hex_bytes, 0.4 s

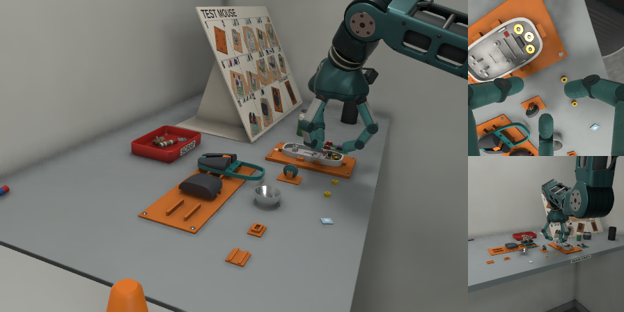R 187 247 685, 0 100 0, 17 0 -99, 49, tips 0 -38 145, 28 16 139, -24 14 137. Base. Camera 307, 3 38 93, 100 -8 0

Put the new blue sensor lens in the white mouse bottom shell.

73BA1D7FA8067F4656CC78008767D77BE7D88058137F9802800800800
